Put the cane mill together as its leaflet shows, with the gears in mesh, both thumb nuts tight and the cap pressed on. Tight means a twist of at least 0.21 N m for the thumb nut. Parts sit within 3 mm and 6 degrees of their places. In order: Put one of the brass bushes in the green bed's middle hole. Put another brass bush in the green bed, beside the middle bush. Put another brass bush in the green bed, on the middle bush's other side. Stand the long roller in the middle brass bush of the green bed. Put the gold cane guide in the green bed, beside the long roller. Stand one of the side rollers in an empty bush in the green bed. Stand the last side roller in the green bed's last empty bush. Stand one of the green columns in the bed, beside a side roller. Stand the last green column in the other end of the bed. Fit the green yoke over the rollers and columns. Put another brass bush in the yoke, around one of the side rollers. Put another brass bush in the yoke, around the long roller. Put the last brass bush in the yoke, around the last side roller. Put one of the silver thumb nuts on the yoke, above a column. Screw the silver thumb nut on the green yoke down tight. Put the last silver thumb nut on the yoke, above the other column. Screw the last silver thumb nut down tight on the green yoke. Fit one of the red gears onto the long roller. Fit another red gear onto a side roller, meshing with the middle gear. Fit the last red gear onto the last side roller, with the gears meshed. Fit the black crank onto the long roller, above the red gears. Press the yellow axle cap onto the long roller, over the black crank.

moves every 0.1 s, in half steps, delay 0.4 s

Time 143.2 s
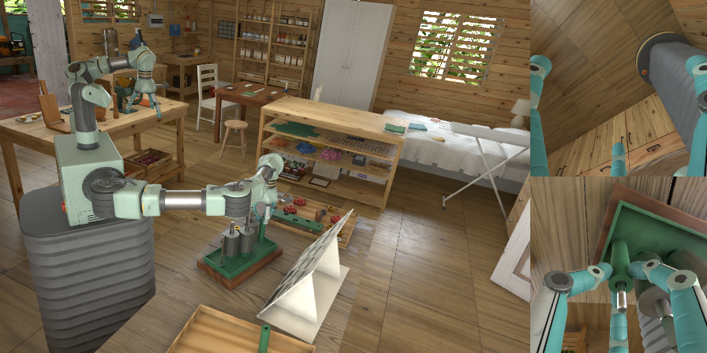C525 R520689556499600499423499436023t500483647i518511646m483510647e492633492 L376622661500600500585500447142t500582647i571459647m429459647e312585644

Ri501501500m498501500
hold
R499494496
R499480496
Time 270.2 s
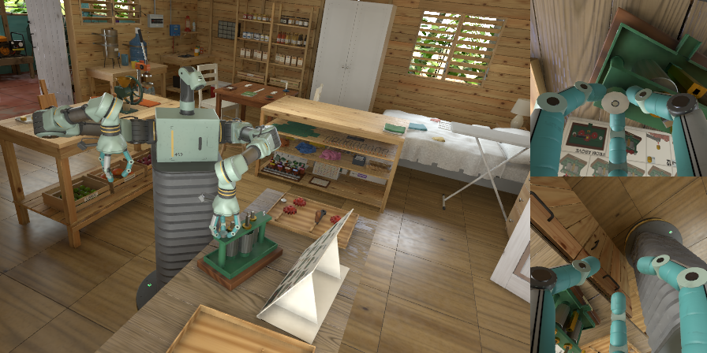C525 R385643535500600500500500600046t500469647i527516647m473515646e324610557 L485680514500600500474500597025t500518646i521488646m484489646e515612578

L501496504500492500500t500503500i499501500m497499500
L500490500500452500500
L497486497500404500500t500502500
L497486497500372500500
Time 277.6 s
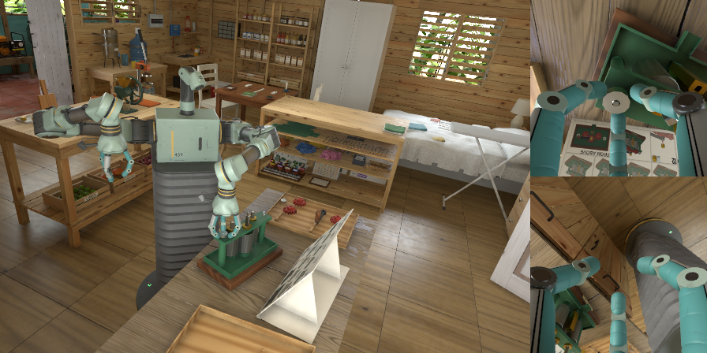C525 R385643535500600500500500600046t500469647i527516647m473515646e324610557 L484680514500600500479500598032t500523646i522489647m479487647e515612578

L500494502500452500500
L500492502500402500500
L500492502500366500500
L501496502500358500500
L501498502500358500500
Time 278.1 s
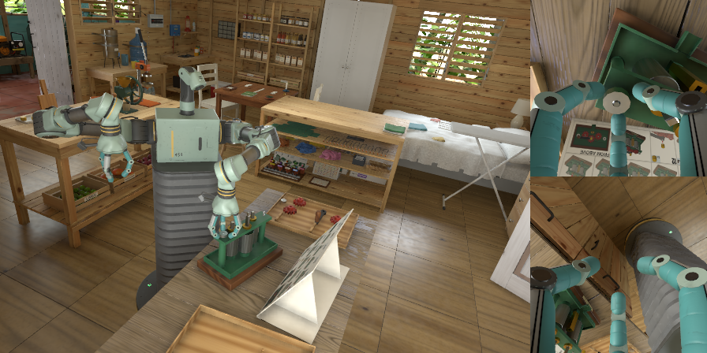C525 R385643535500600500500500600046t500469647i527516647m473515646e324610557 L484680514500600500478500597036t500526646i522487647m478487646e515612578

L501498504500358500500
L501498504500358500500e497518493
L501498504500356500500
L501500504500356500500
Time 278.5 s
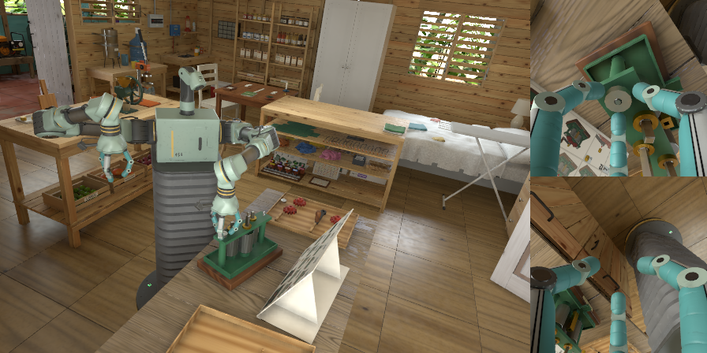C525 R385643535500600500500500600046t500469647i527516647m473515646e324610557 L484679514500600500415500552036t500526646i522487647m477487646e514612578

L501498504500356500500
L501498504500358500500
L501498504500358500500
L501498504500356500500
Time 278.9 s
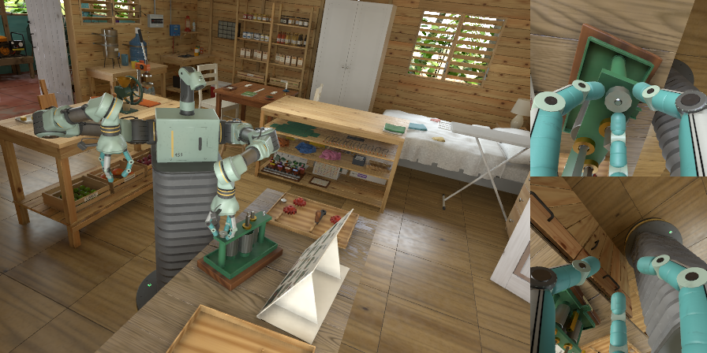C525 R385643535500600500500500600046t500469647i527516647m473515646e324610557 L484679513500600501410500457035t500526646i522487647m478487646e515615578

L501498504500356500500
L501496502500356498500
L501496502500358500500
L501496504500358500500
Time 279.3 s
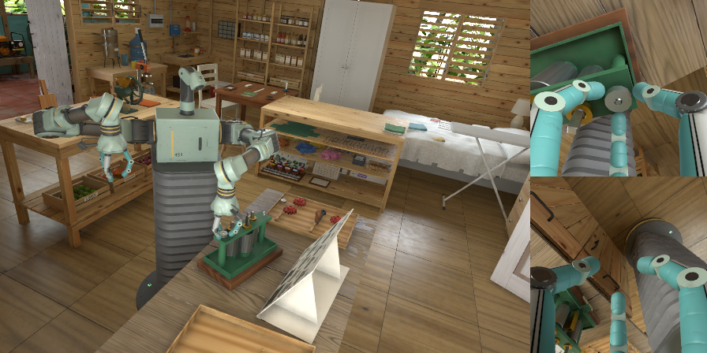C525 R385643535500600500500500600046t500469647i527516647m473515646e324610557 L484679514499600500466500406035t500526646i522487647m478487646e515615577

L503498505500358500500
L501498506500356500500
L501498504500356498500
L501498504500356500500
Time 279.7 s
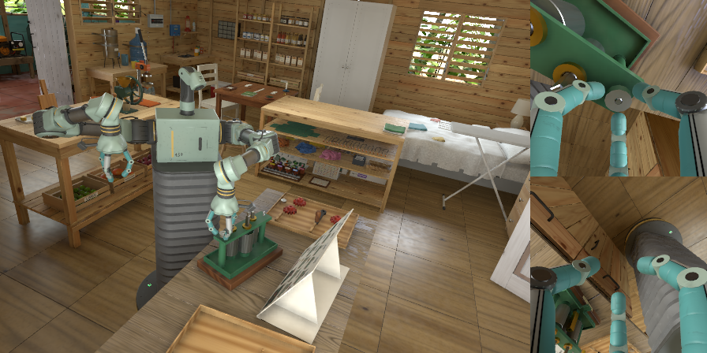C525 R385643535500600500500500600046t500469647i527516647m473515646e324610557 L484679513500600500551500414035t500526646i522488647m478487646e515617577

L501498504500358500500e497524493
L503500507500358500500
L503502507500358500500
L503502507500356500500
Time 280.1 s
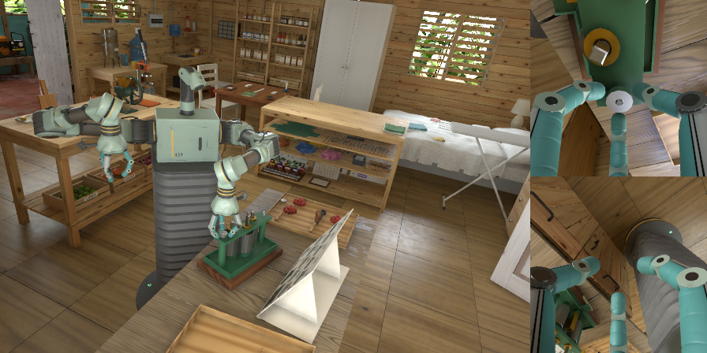C525 R385643535500600500500500600046t500469647i527516647m473515646e324610557 L484679514500600500599500486035t500526646i522488647m478487646e516618577

L501500504500366500500t500497500i496502500m503502500
L501500504500406500500t500496500
L501498502500454500500t500496500i495502500m504502500
Lt500496500i498501500m504502500
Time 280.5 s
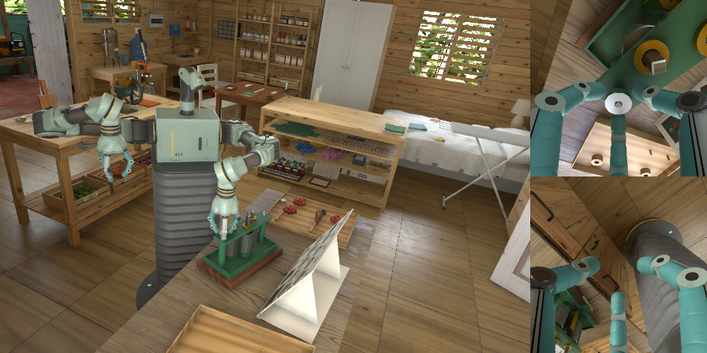C525 R385643535500600500500500600046t500469647i527516647m473515646e324610557 L484679514500600500573500568035t500526646i522488647m478487646e517622577

Lt500496500i500500499m499500500
Lt500496501
Lt500498501
Lt500495497i490505496m509505496
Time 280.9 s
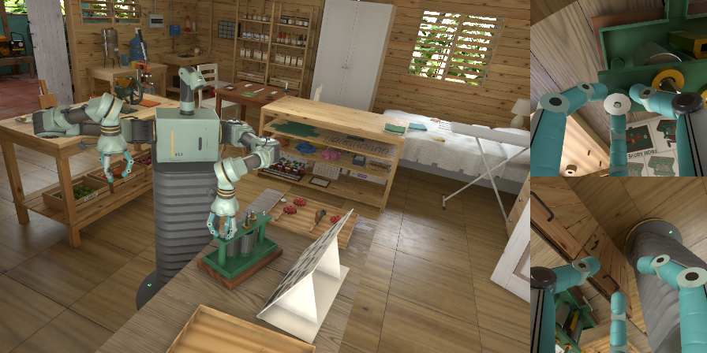C525 R385643535500600500500500600046t500469647i527516647m473515646e324610557 L484680514500600500529500596028t500521646i519489647m480488647e517624577

L501498504t500490494i483510492m517510492
Lt500490494i483510492
Li484509493
Li485508493
L503496505500508500500m515508493
L503496505500548500500
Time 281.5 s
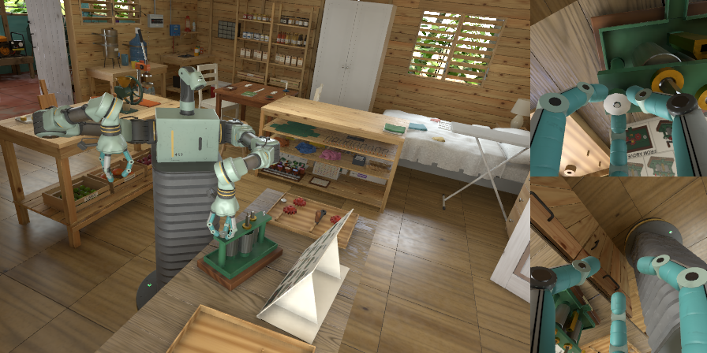C525 R385643535500600500500500600046t500469647i527516647m473515646e324610557 L484680514500600500529500596024t500518646i518490646m481489646e517624577

L503498505500596500500t500488494i483509491m517509491
L503498505498630500500t500487494i481511490m520510490
L503498505500640500500t500486493i481512489m521510489
L503496505500642500500t500485493i480513489m522510489
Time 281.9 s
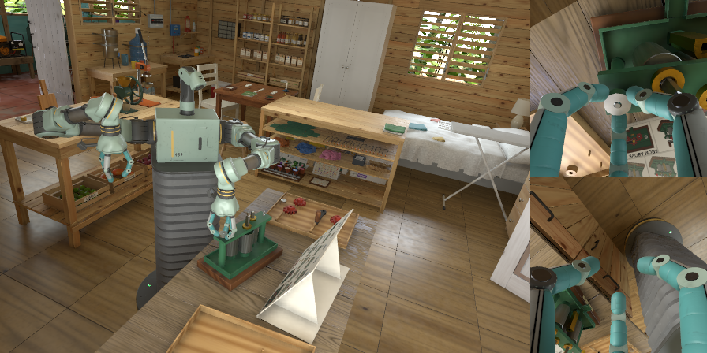C525 R385643535500600500500500600046t500469647i527516647m473515646e324610557 L484680514500600500532500595024t500518646i518490646m481490646e517624577

L501496504500642500500
L501496504500642500500i481512489m523510488
L499498504500642500500
L499498506500644500500
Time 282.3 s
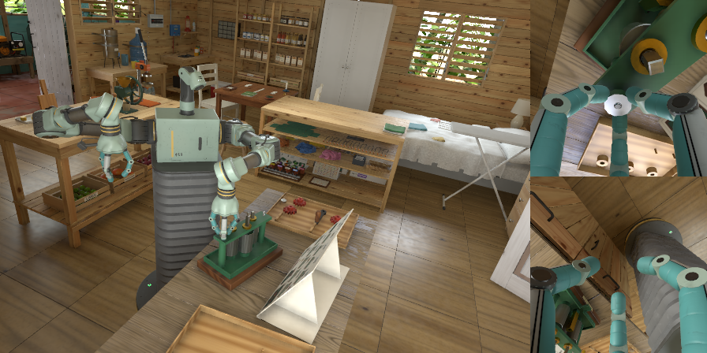C525 R385643535500600500500500600046t500469647i527516647m473515646e324610557 L484680514500600500589500546023t500517645i516490646m481490646e517622577

L499498506500644500500
L499498506500644500500
L499498506500642500500t500484492i483511490m524508488
L498496508500642500500
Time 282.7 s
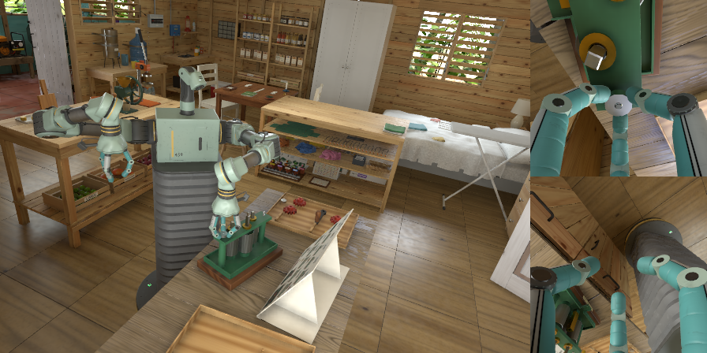C525 R385643535500600500500500600046t500469647i527516647m473515646e324610557 L485680514500600500592500460022t500518646i516491646m480491646e517619577

L498496508500644500500
L498498508502644500500
L500498508502644500500
L500498508502642500500
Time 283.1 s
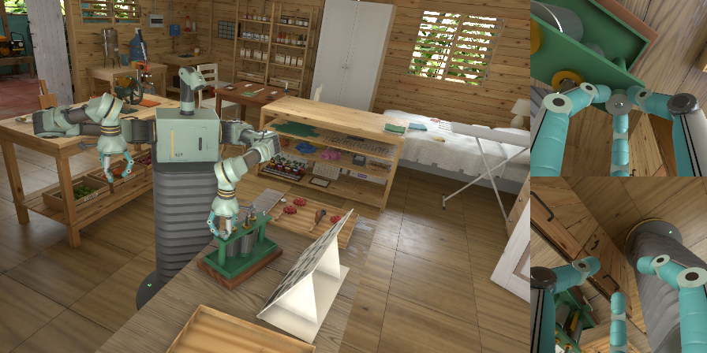C525 R385643535500600500500500600046t500469647i527516647m473515646e324610557 L485680513500600499516499401022t500518646i516492646m481491646e516616578

L502498511500642500500
L502496509500642500500
L502496509500642500500i480509489m521509489
L504496509502642500500
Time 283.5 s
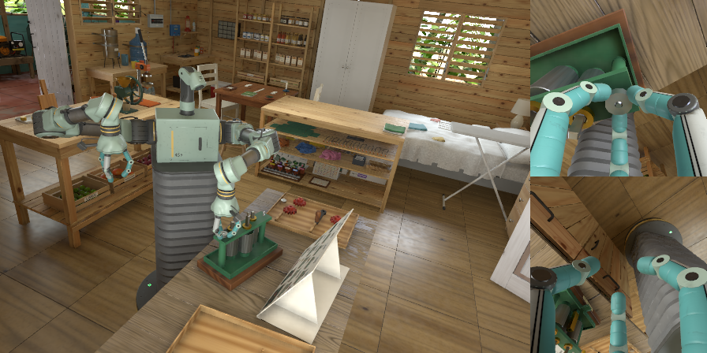C525 R385643535500600500500500600046t500469647i527516647m473515646e324610557 L484680513500600500442500419022t500518646i518493646m482491646e515615578

L504496509502642500500
L504498507502642500500t500484491i478508488m520510489
L504498507500644500500
L504496507500644500500
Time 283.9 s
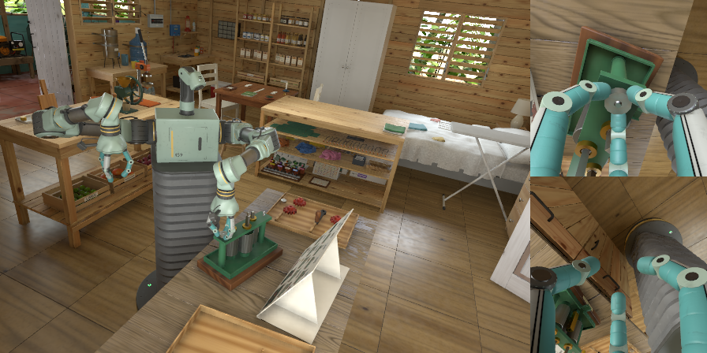C525 R385643535500600500500500600046t500469647i527516647m473515646e324610557 L484680513500600500400500504023t500518646i519493646m483490646e515613578

L505496505500634500500t500488494i483507492m515508492
L505496505500592500500t500496499i494503498m506503498
L505496505500546500500t500501500i501500500m499500500
Lt500502500i502500500m499499500
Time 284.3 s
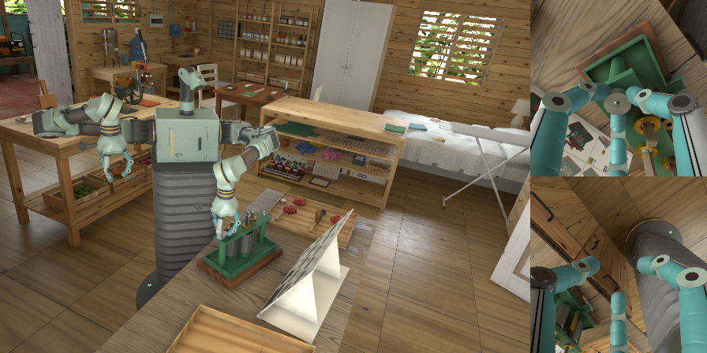C525 R385643535500600500500500600046t500469647i527516647m473515646e324610557 L484680514500600500432500573022t500517645i518492646m483489646e514613578

Lt500503500i502499500m498498500
Lt500504500i502499500m497498500
Li501499499m499499500
hold
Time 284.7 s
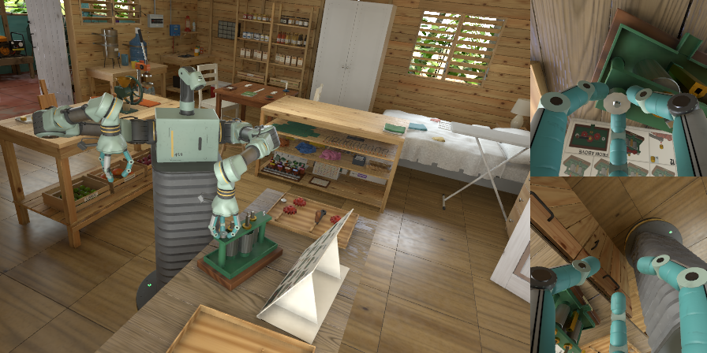C525 R385643535500600500500500600046t500469647i527516647m473515646e324610557 L484680514500600500477500597026t500519646i520490647m481489646e515612578

hold
hold
L500494502500452500500t500501500m499500500
L500492500500402500500t500502500i500499500
L500492500500366500500i500498500
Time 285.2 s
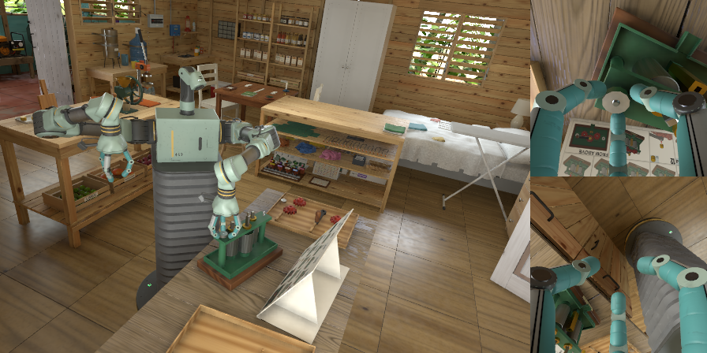C525 R385643535500600500500500600046t500469647i527516647m473515646e324610557 L484680514500600500477500597032t500523646i523489646m479487646e514612578

L501496502500358500500m499500500
L501498504500358500500t500501500
L503498505500356500500e501518496
L501498504500358500500
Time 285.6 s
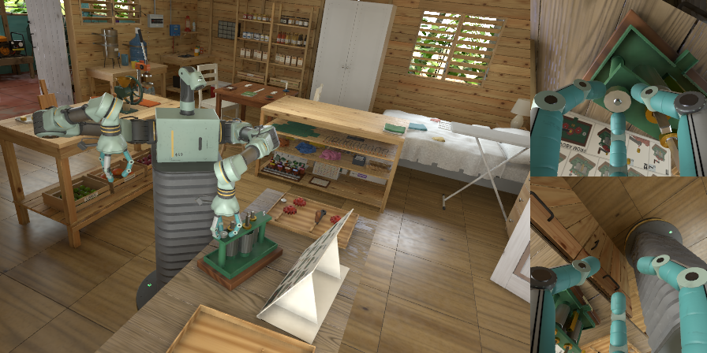C525 R385643535500600500500500600046t500469647i527516647m473515646e324610557 L484679514500600500444500583034t500524646i523489646m479487646e514612578

L501498504500358500500
L501498504500358500500
L501498504498356500500t500500501
L501498504498356500500
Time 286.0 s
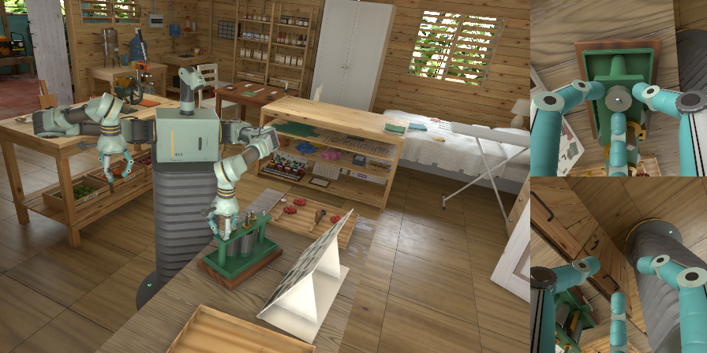C525 R385643535500600500500500600046t500469647i527516647m473515646e324610557 L484679513500600501400500499035t500526646i523487646m479487646e514614578

L501498504500358500500
L501496504500358500500
L501498504500358500500
L501498504500358500500
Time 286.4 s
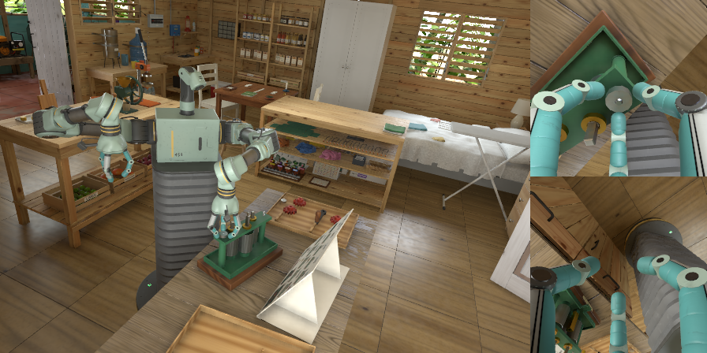C525 R385643535500600500500500600046t500469647i527516647m473515646e324610557 L484679513500600500430500429035t500526646i523487646m478487646e515615578

L503498505500358500500
L501496504500356500500
L501498504500356500500
L499500506500356500500i500496501
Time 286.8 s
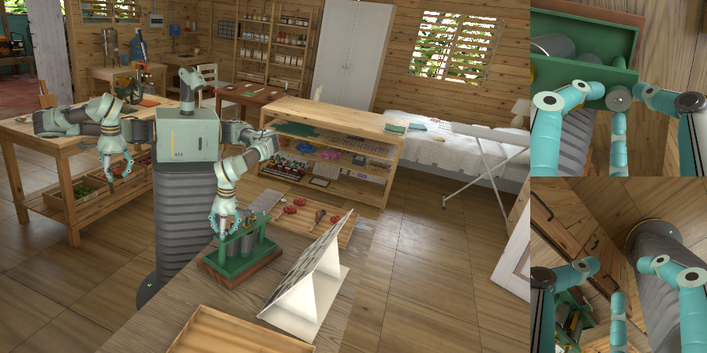C525 R385643535500600500500500600046t500469647i527516647m473515646e324610557 L484679514500600500521500402035t500526647i523487646m478487646e516616578

L501498504500358500500
L501498504500358500500
L501498502500358500500
L503500505500358500500
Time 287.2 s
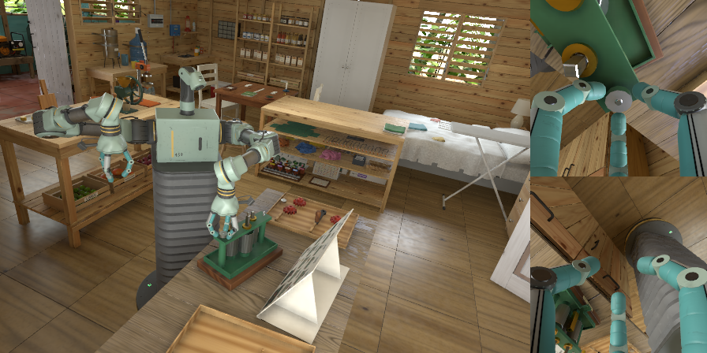C525 R385643535500600500500500600046t500469647i527516647m473515646e324610557 L484679514500600500584500445035t500526647i522488646m478487646e516617577

L503502505500358500500e499524496
L503502507500356500500
L501500504500364500500t500495500i497503500m503502500
L501498504500406500500t500494500i496503500m504502500
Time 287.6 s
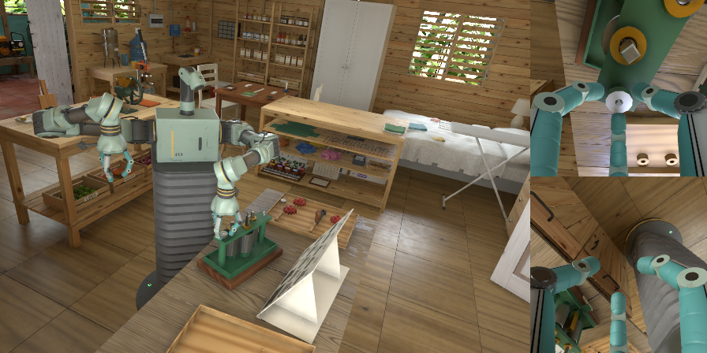C525 R385643535500600500500500600046t500469647i527516647m473515646e324610557 L484679514500600500595500530035t500526647i522486647m478487646e516619577

L501498504500454500500t500494500i496503500m504502500
Lt500494500i496503500m504502500
Lt500494500i499500500m499500500
Lt500496498i494503498m505503498
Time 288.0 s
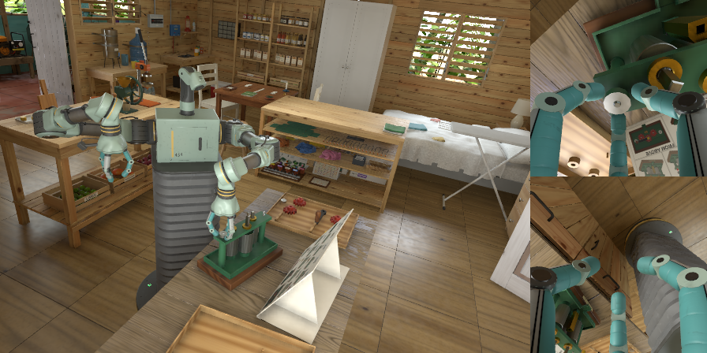C525 R385643535500600500500500600046t500469647i527516647m473515646e324610557 L484680514500600500539500592031t500523647i521488647m479488646e517622577

Lt500490494i486508493m514508493
Lt500484491i479513487m522513488
Lt500489494i484510491m515509492
Lm515507493
L501496504498508500500i485509492
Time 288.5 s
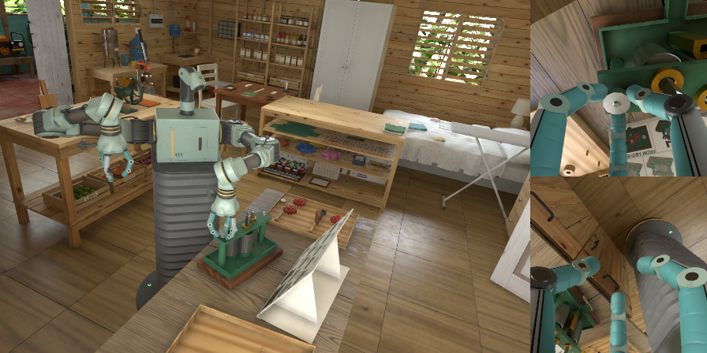C525 R385643535500600499500501600046t500469647i527516647m473515646e324610557 L484680514500600501529499596025t500518648i519489647m481489647e517623577

L501496504500550500500
L501496504500596500500
L501498504500630502500t500488494i484510491m516507492
L501498504500640502500
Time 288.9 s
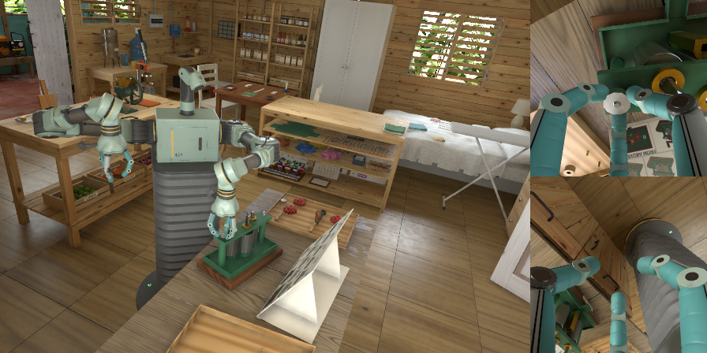C525 R385643535500600500500500600046t500469647i527516647m473515646e324610557 L484680514500600501529499596023t500518646i518490646m482491646e517623577

L501498506500642500500t500486493i482511489m519508490
L499496506500642500500t500485492i480513488m521509488
L499496506500644500500m522509488
L499496506500644500500t500484492i480513488
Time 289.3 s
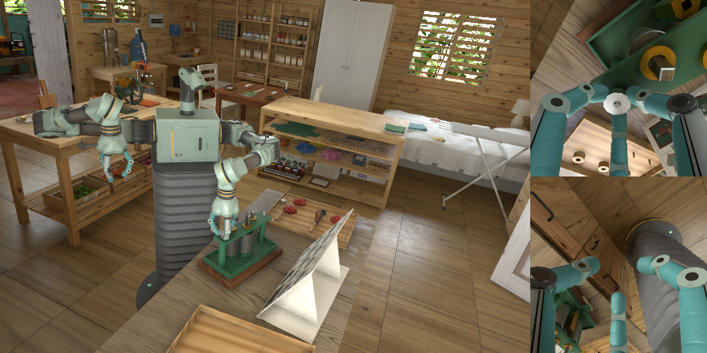C525 R385643535500600500500500600046t500469647i527516647m473515646e324610557 L485680514500600500577500564023t500517646i517490646m482491646e517622577

L498496508500644500500m522508488
L498496508500642500500
L500498508500642500500
L500498508500642500500
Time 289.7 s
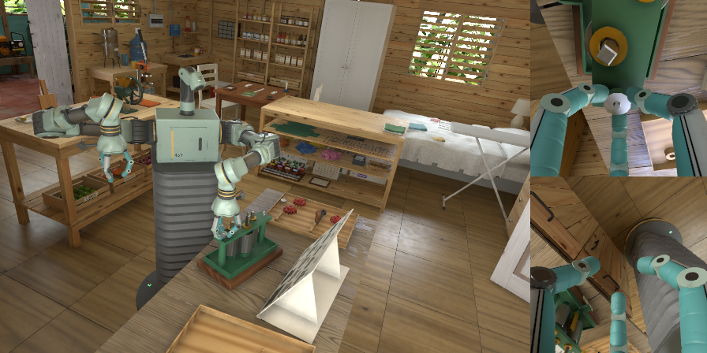C525 R385643535500600500500500600046t500469647i527516647m473515646e324610557 L485680513500600500598500481022t500517646i517490646m482491646e517619577

L502496509500642500500
L502496509502642500500
L502498509500642500500
L504498509500642500500
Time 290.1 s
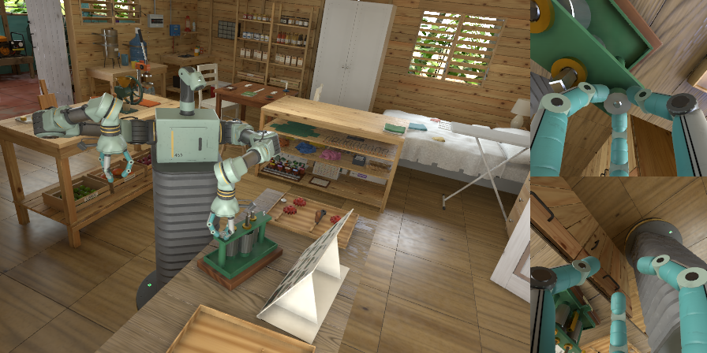C525 R385643535500600500500500600046t500469647i527516647m473515646e324610557 L484680513500600499547500412022t500518646i517490646m482491646e516617578

L504498509500642500500
L504498507500642500500m521507489
L504498507500642500500
L506498508500644500500
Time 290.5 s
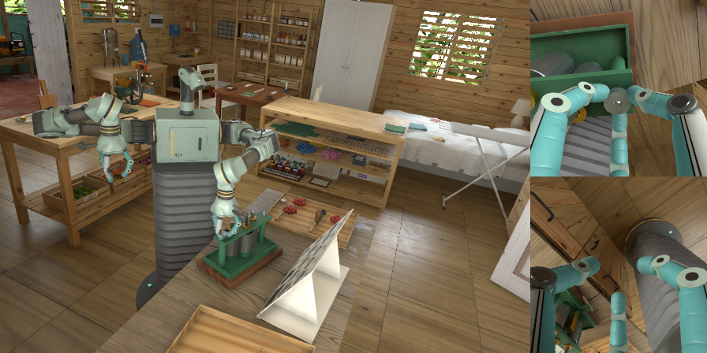C525 R385643535500600500500500600046t500469647i527516647m473515646e324610557 L484680513500600500462500408022t500518646i518491646m483491646e515615578

L507498506500644500500
L505498503500642500500
L505496503500642500500i477510488
L505496503500642500500
